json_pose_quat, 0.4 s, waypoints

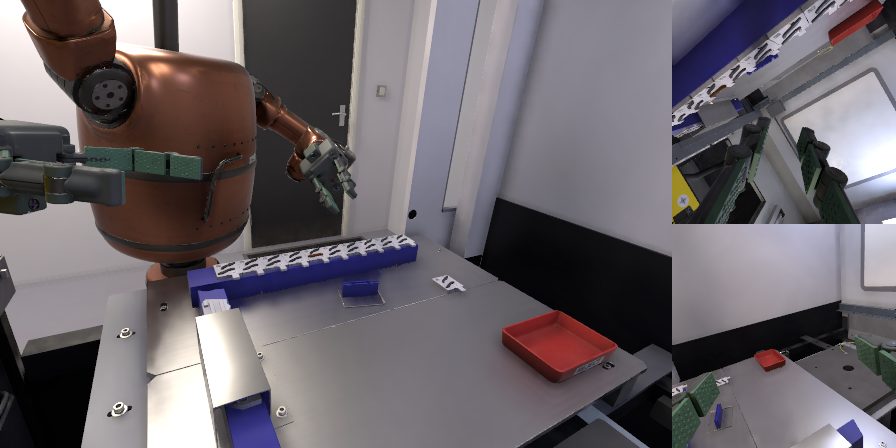R 452 -480 248, 95 29 -7, 30 -95 12, 138. L 507 -113 137, 54 -82 -22, 66 25 71, 34. Camera 691 -730 332, -27 89 -37, 95 31 6
{"right": {"position": [0.452, -0.480, 0.248], "rotation": [0.060, -0.715, -0.153, -0.679], "gripper": 0.138}, "left": {"position": [0.507, -0.113, 0.137], "rotation": [0.623, 0.611, 0.485, -0.057], "gripper": 0.034}}

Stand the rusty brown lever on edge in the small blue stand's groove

{"left": {"position": [0.506, -0.149, 0.131], "rotation": [0.457, 0.584, 0.659, -0.129]}}
